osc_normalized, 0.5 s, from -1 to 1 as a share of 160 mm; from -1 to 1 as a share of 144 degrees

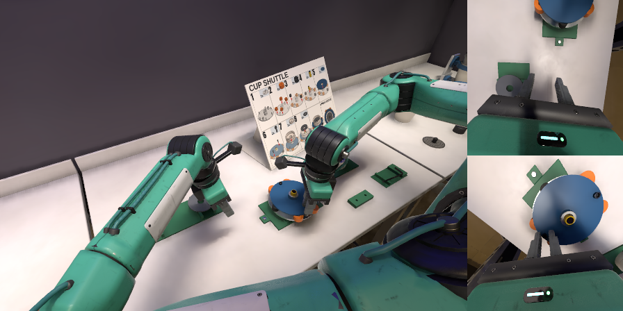R 379 95 920, 0 1 -100, 88 -48 0, 16. L 471 299 947, -3 -35 -94, -100 9 0, 44. Base. Camera 80 485 1471, 68 -36 -64, -47 -88 0

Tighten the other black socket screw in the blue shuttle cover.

[-0.003, 0.004, 0.000, -0.002, 0.000, 0.381, 0.71, 0.000, 0.000, 0.000, 0.000, 0.000, 0.000, 0.20, 0.000, 0.000, 0.000]
